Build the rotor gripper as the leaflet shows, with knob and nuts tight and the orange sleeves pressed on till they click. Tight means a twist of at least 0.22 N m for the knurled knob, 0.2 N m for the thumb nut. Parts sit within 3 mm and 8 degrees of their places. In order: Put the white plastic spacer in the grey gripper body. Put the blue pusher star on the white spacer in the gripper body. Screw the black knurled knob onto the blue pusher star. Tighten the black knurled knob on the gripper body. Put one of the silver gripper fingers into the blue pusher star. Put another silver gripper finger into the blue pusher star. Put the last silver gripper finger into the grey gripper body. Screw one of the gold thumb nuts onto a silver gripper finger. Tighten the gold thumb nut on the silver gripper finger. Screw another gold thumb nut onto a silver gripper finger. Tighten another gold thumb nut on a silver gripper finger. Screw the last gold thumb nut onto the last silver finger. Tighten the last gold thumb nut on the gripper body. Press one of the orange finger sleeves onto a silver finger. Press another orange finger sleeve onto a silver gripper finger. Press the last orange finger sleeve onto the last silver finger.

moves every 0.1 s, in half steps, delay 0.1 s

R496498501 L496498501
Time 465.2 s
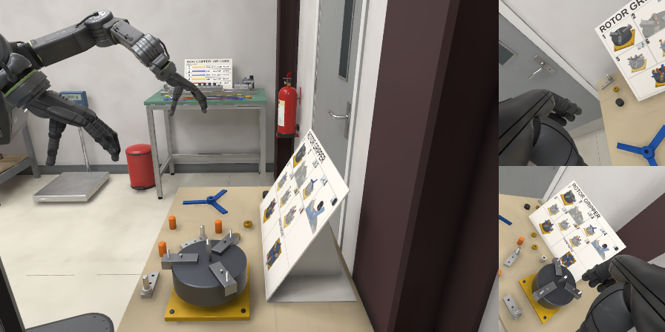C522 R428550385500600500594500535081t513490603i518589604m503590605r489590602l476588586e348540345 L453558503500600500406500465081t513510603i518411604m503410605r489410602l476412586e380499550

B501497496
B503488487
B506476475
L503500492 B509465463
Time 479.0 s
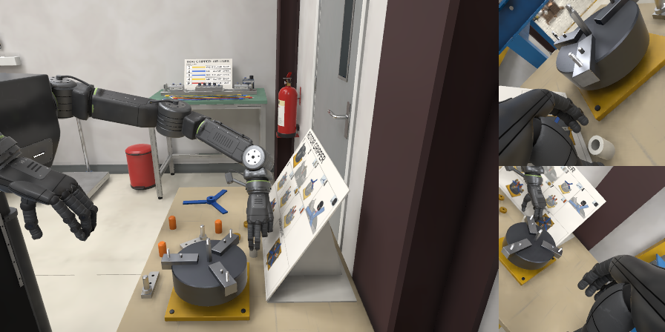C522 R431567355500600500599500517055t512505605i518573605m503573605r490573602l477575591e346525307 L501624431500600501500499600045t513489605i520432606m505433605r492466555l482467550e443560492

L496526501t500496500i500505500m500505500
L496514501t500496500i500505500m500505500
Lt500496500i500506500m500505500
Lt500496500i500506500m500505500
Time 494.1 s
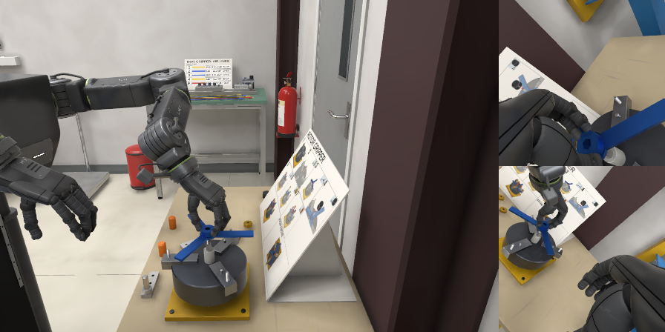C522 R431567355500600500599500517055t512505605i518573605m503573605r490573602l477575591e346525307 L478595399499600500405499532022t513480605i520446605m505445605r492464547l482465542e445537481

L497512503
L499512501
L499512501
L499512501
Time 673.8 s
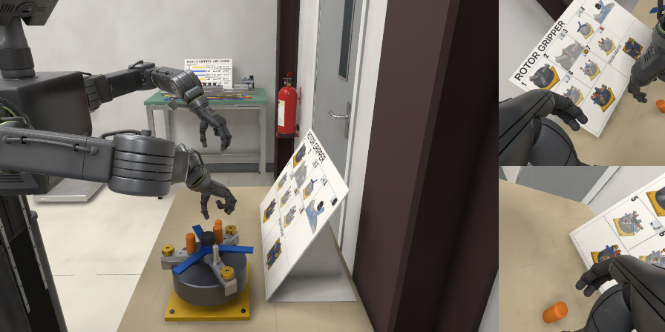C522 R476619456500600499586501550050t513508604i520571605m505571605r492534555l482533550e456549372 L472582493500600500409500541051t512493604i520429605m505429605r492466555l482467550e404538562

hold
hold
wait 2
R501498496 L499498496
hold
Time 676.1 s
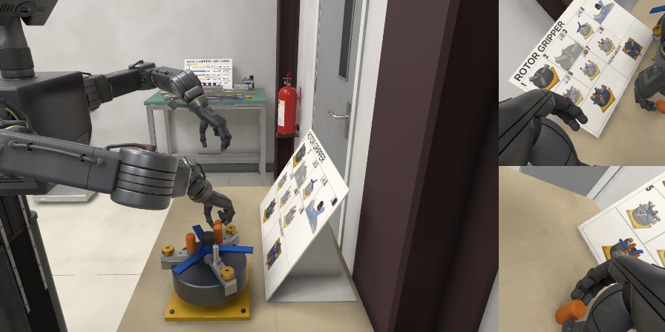C522 R477628458500600500586500550022t513520604i520554605m505556605r492534555l482533550e456556375 L472582493500600500409500541051t512493604i520429605m505429605r492466555l482467550e404538562

Rt500503500i500495500m500496500
Rt500503500m500495500
Rt500499500i499500499m500495500
Rm500495500
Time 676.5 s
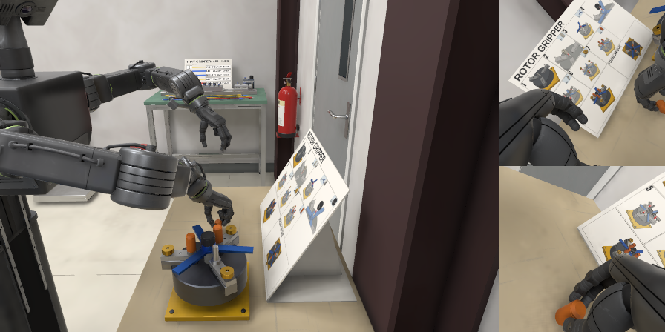C522 R477628458500600500586500550016t513522604i521550606m505551605r492534555l482533550e456556375 L472582493500600500409500541051t512493604i520429605m505429605r492466555l482467550e404538562

Rt500505499i499496499m500499499
Rt501514497i499492499m500498498r500500498l501500498
Ri499493499
R497498500t501514497i499493498m499496498r500500498
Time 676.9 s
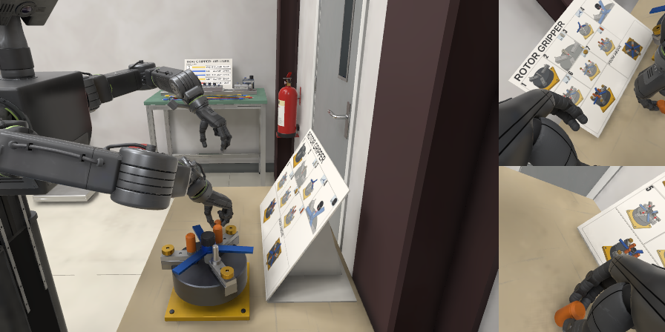C522 R477628458500600500586500550014t513522604i520549606m506549605r492534555l482533550e456556375 L472582493500600500409500541051t512493604i520429605m505429605r492466555l482467550e404538562

Ri499492497m499494498r500500498l501500498
Rr500500498
Rr500500498l500500498
Rt503514496i498492497r500500498l500500498
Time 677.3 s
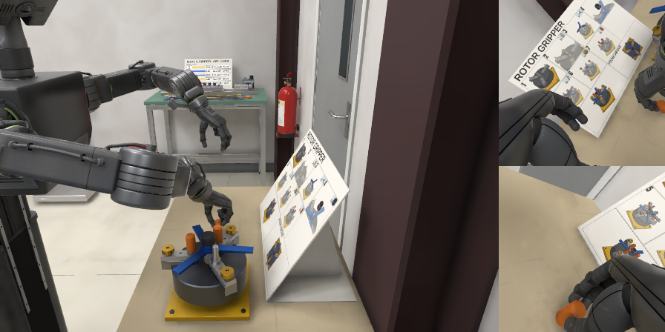C522 R477627458500600500586500550013t512523604i521548606m505549605r492534553l483533548e456556375 L472582493500600500409500541051t512493604i520429605m505429605r492466555l482467550e404538562

hold
R497488497t503515495m500495497r500500498l500500498
R497466497t502516495i498491496r500500498e503478497
R495440486501502499500r500500498l500501498e503460483
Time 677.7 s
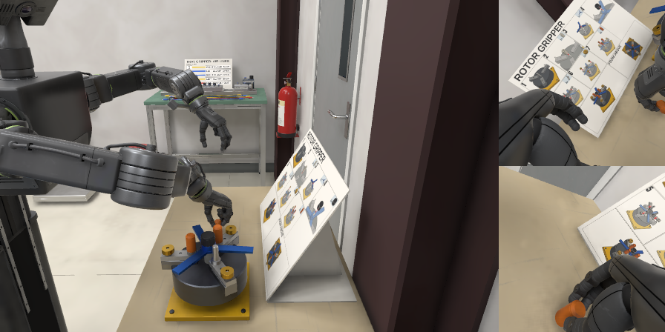C522 R477627458500600500586500550013t513523604i521548606m505549605r492534550l482533545e456555375 L472582493500600500409500541051t512493604i520429605m505429605r492466555l482467550e404538562

R491420464501506499500i497490496r500501498e499448459
R486410439500508500500t503517495i497489496m500494497e494436439
R482406420500510500500t503519494m500493497l500501499
R482408412499510501500i498488495r499501499
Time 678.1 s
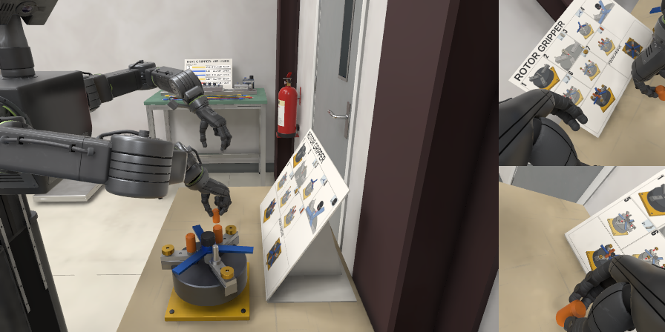C522 R475615453501600500588499548013t512523604i520549605m505549605r492535548l482534543e456547369 L472582493500600500409500541051t512493604i520429605m505429605r492466555l482467550e404538562

R481408408499510501500
R484414405499510501500l500501500
R486420399499512501500e450446404
R496430392499512501500e440456403
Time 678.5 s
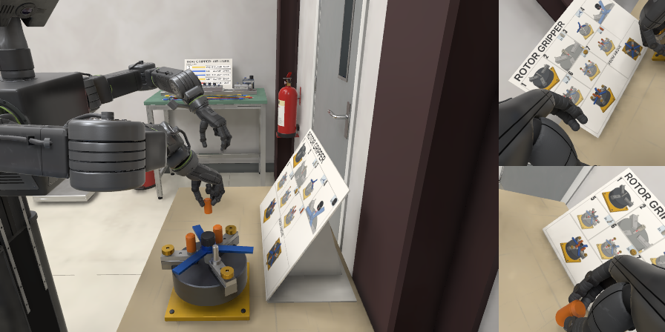C522 R473599437501600500591499542012t512523604i521548605m506549605r491536547l482535543e451537353 L472582493500600500409500541051t512493604i520429605m505429605r492466555l482467550e404539562

R504438385499512501500e428466400
R515454380499512501500e421480404
R526470377500512500500
R536486379500510500500
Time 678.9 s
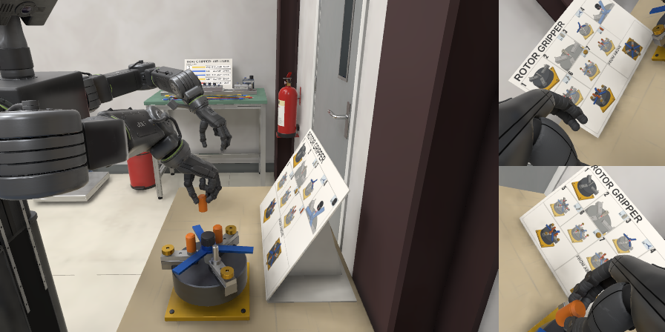C522 R473588418501600500593499536012t512523604i521548605m506549605r491536547l482535543e439530335 L472582493500600500409500541051t512493604i520429605m505429605r492466555l482467550e404538562

R539498382500510500500
R535510397499510501500
R526520423499510501500
R515520452
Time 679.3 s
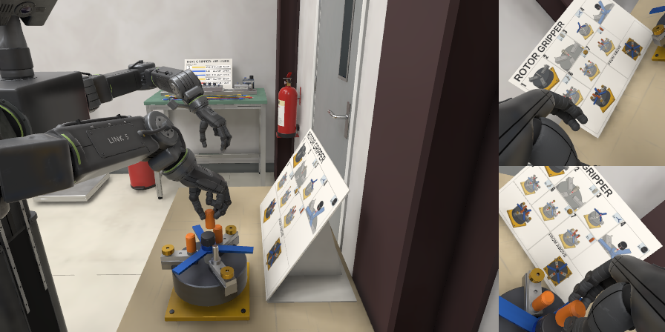C522 R480587397500600500595500530012t512523604i521548605m506549605r491536547l482535543e425533322 L472582493500600500409500541051t512493604i520429605m505429605r492466555l482467550e404538562

R506514477
Rt504519494i497488495r500501500
hold
hold
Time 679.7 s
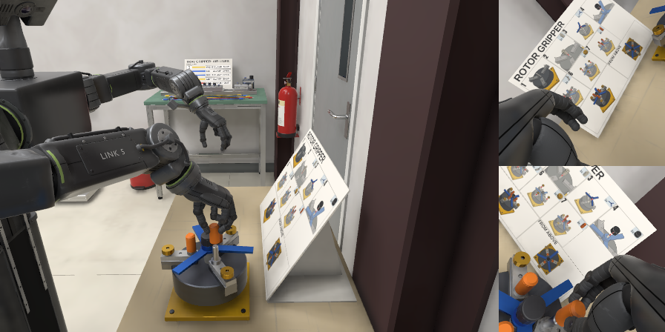C522 R482590391500600500596500527012t512523604i521548605m506549605r491536547l482535543e421535319 L472582493500600500409500541051t512493604i520429605m505429605r492466555l482467550e404538562

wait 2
R499498501
hold
R499498501m499495498
hold
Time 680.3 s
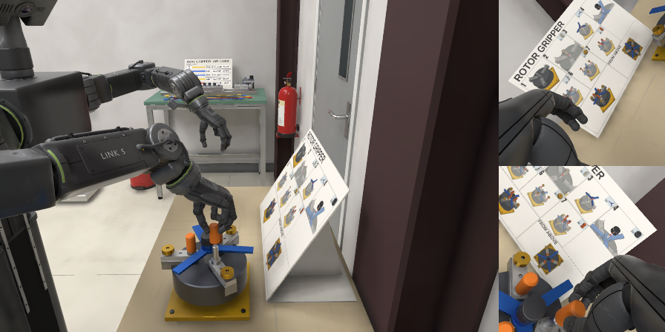C522 R482589391500600500596500527012t513523604i520548605m506548605r491536547l482535543e422535320 L472582493500600500409500541051t512493604i520429605m505429605r492466555l482467550e404538562

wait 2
R499502499
R499506499
R499510499
R497512500
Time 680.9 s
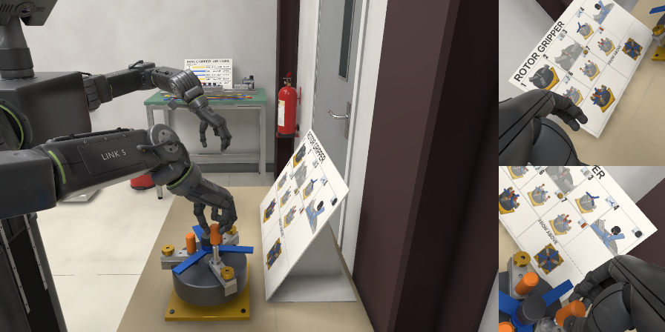C522 R482590391500600500596500527012t513523604i520548605m505548605r491536547l482535543e422535320 L472582493500600500409500541051t512493604i520429605m505429605r492466555l482467550e404538562

R497514500e503500500
R497514500e503500500
R499512499e503498503
R499508499
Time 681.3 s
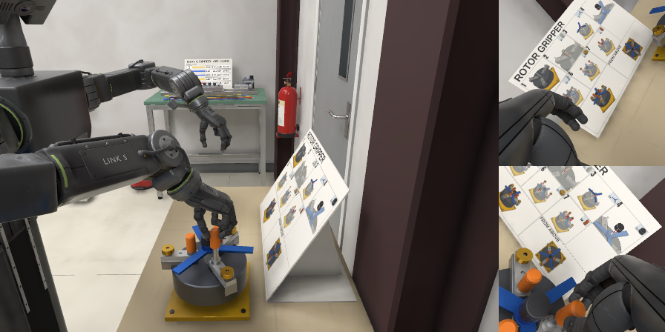C522 R482592391500600500596500527012t513523604i520548605m505548605r491536547l482535543e422536320 L472582493500600500409500541051t512493604i520429605m505429605r492466555l482467550e404538562

hold
Ri497487495
hold
hold
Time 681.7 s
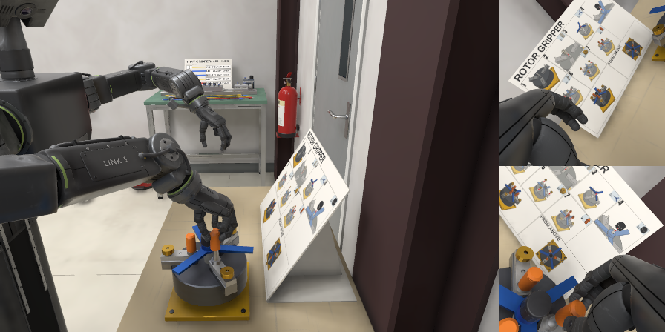C522 R482594391500600500596500527012t513523604i520548605m505548605r491536547l482535543e422536320 L472582493500600500409500541051t512493604i520429605m505429605r492466555l482467550e404539562

R497508500t503522492i497485493m500493497
R497518500t504527489i496482492m500491496
R497524500t504528488i496482491
R499526499t505529488i494480491m500489496
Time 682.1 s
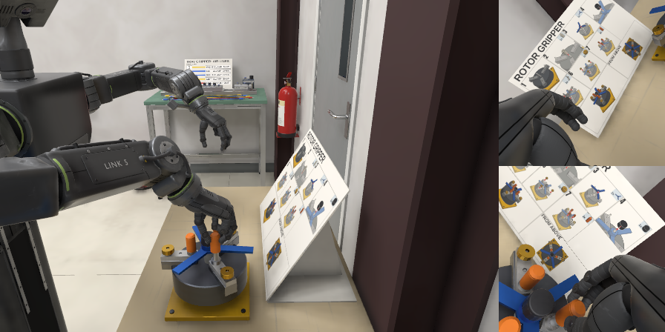C522 R482595391500600500596500527011t513524604i522547605m505548605r491536547l482535543e422536320 L472582493500600500409500541051t512493604i520429605m505429605r492466555l482467550e404539562

R499524499t506529488i492481491m499488495
R499522499
R497520500
R499520499
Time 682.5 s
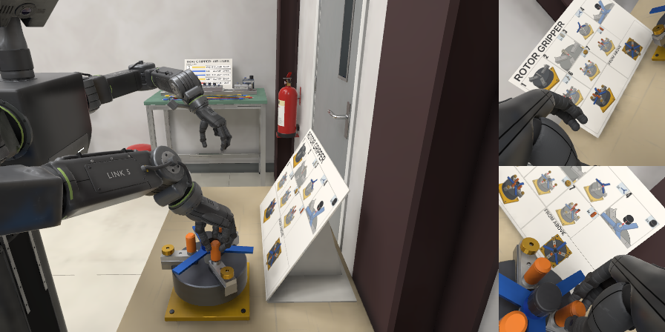C522 R482600391500600500596500527011t512524604i520547606m504547605r491536547l482535543e423538320 L472582493500600500409500541051t512493604i520429605m505429605r492466555l482467550e404539562

R499522499
R499526499
Rt504530487i497484493m500488493
hold
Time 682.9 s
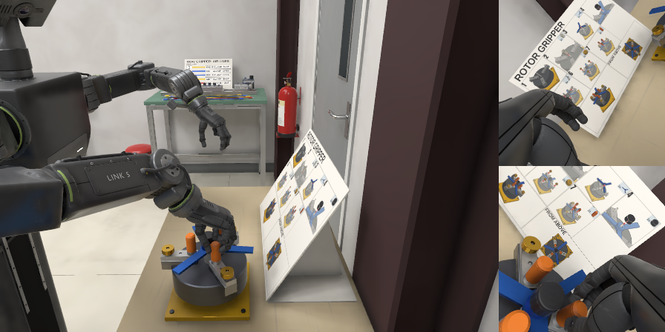C522 R482601391501600500596499527011t512523604i520547605m504547605r491536547l482535543e423539320 L472582493500600500409500541051t512493604i520429605m505429605r492466555l482467550e404539562

hold
Ri493490495m503490495
hold
hold
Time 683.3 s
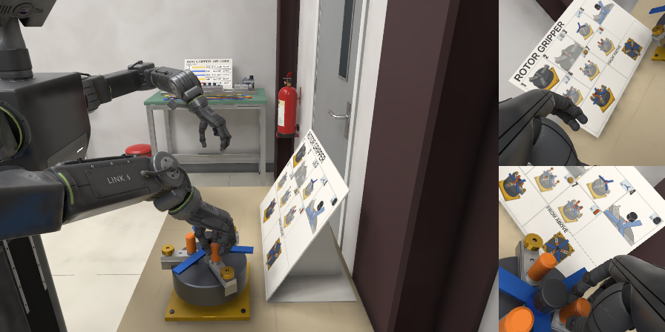C522 R482602391500600500596500527008t511525604i523546605m502546604r491536547l482535543e423539320 L472582493500600500409500541051t512493604i520429605m505429605r492466555l482467550e405539562

Rt504528488i494485493
hold
R500506500
R500498500
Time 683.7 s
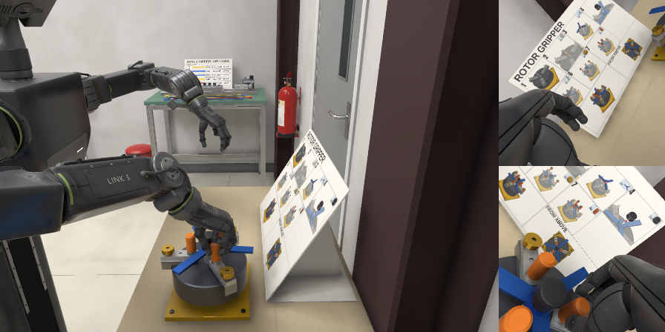C522 R482602391500600500596500527011t512525604i518550606m503546604r491536547l482535543e423539320 L472582493500600500409500541051t512493604i520429605m505429605r492466555l482467550e405539562

R499492501
R499490501
R499490501
hold
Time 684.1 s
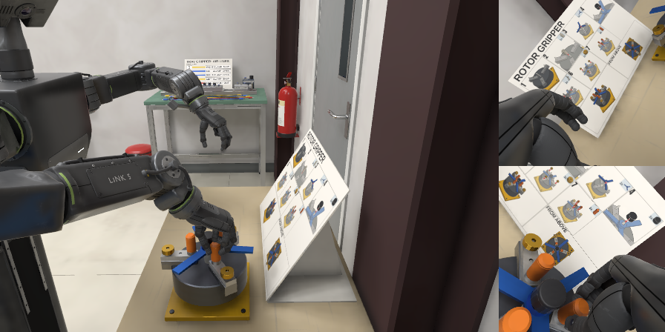C522 R482601391500600500596501527011t512524604i517550606m503547605r491536547l482535543e423539320 L473582493500600500409500541051t512493604i520429605m505429605r492466555l482467550e404539562

hold
R500494500t502522492i500484494m501491495
R500496500t501508498i500495498m501497498
Rt500499500i499501500m500501500 L497500500
Ri499502500m499502500
Rt500499499i499502500m499502500
R497496500t500499499i499502500m499503500
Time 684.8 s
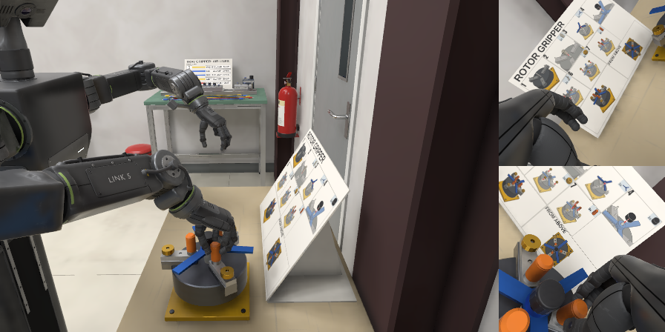C522 R482601391500600500596500527016t512521604i517552606m503548605r491536547l482535543e423539320 L472582493500600500409500541051t512493604i520429605m505429605r492466555l482467550e404539562

R497494500t500496500i499507500m500507501r500499501l500499501
R497488500t500491500i501511499m501513500r500500503l500500502
R497476500501500499500t500488500i502515499m502517500r500499504l500499503
R496462499t500485500i503516499m502518500r500497504l501498505
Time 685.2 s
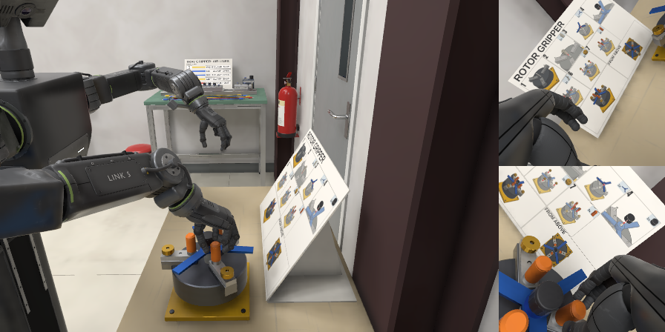C522 R482600391500600500596500527027t512517604i516558606m503556605r491536548l481535544e423539320 L472582493500600500409500541051t512493604i520429605m505429605r492466555l482467550e404539562

R483448486501496499500t500484500i502517499m501518500r500498504
R468436470500492500500i502512500m501513500r500499504l500500502e450478474
R450436448500488500500t501495500l500500501
R436438434500488500500l500500501
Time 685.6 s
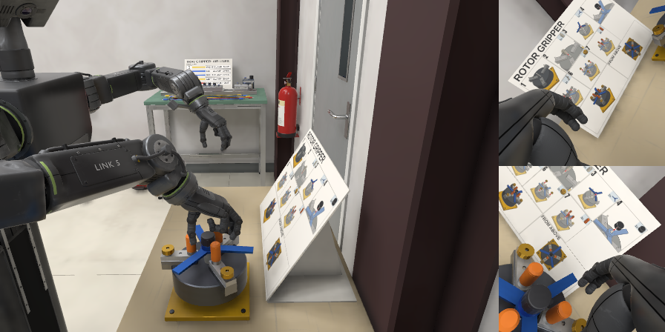C522 R480592389501600500596499529066t512499604i519579605m505578605r491533554l482533548e418536317 L472582493500600500409500541051t512493604i520429605m505429605r492466555l482467550e404539562

R428444425500488500500
R425446422500486500500
R427448424499486501500l501500501
R431452428500488503500
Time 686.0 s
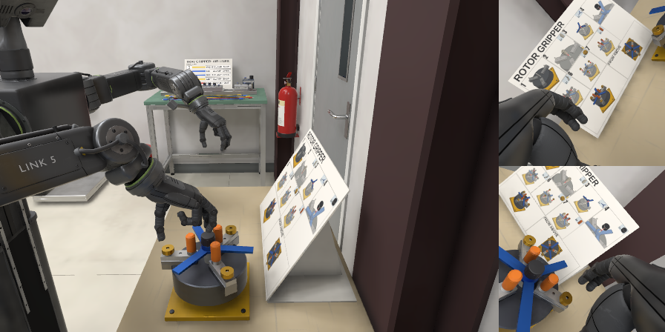C522 R469581376502600501593498536070t513498604i520581605m505580605r491534555l482533549e398539309 L472582493500600500409500541051t512493604i520429605m505429605r492466555l482467550e404539562

R440460441500490503500
R454470455500492503500
R472482474
hold
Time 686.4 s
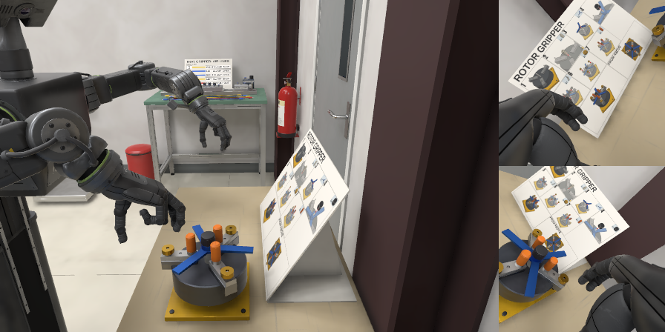C522 R458574365501600501591499542070t513498604i520581605m505580605r491534555l482533550e380546307 L472582493500600500409500541051t512493604i520429605m505429605r492466555l482467550e405539562

hold
hold
hold
hold
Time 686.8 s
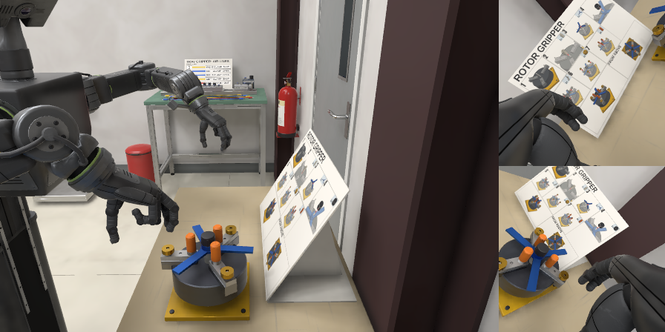C522 R457573364500600501590499543070t513498604i520581605m505580605r491534555l482533550e379546307 L472582493500600500409500541051t512493604i520429605m505429605r492466555l482467550e405539562

hold
hold
hold
hold
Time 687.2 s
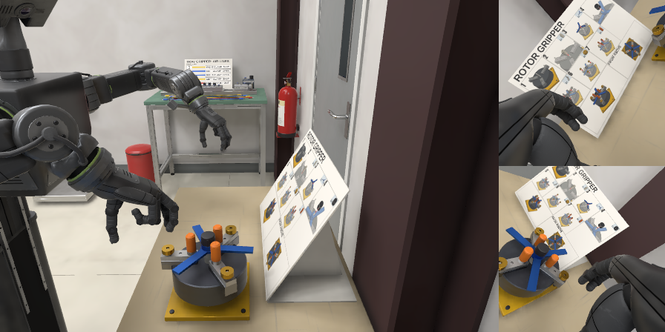C522 R457573364500600501590499543070t513498604i520581605m505580605r491534555l482533550e379546307 L472582493500600500409500541051t512493604i520429605m505429605r492466555l482467550e405539562

hold
hold
hold
hold
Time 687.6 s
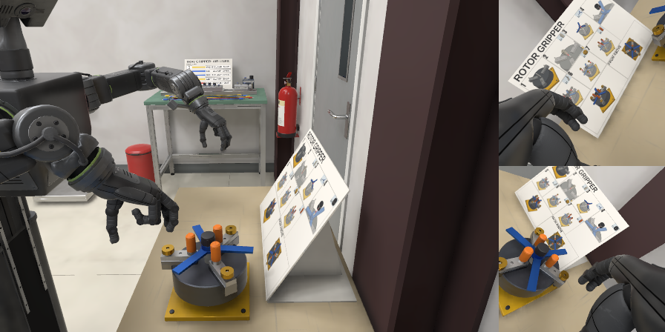C522 R457573364500600501590500543070t513498604i520581605m505580605r491534555l482533550e379546307 L472582493500600500409500541051t512493604i520429605m505429605r492466555l482467550e405539562

done
